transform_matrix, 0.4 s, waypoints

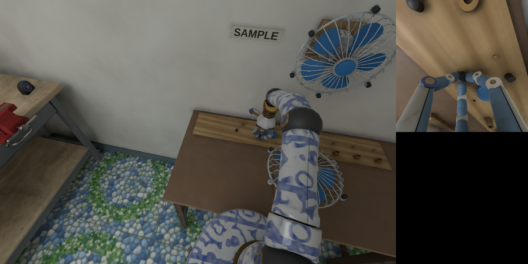R 661 -25 784, -6 -4 -100, 43 -90 1, 11, tips 0 -15 146, 12 9 146, -8 5 144. Base. Camera 14 168 1548, 61 14 -78, 23 -97 0
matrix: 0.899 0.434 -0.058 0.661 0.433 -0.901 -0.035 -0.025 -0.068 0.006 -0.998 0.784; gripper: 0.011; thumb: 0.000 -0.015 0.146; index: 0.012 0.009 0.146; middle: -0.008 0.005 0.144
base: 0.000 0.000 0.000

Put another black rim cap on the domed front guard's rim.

matrix: 0.906 0.418 -0.059 0.649 0.417 -0.908 -0.034 -0.020 -0.068 0.006 -0.998 0.804; gripper: 0.000; thumb: 0.000 -0.010 0.144; index: 0.009 0.005 0.144; middle: -0.008 0.005 0.143
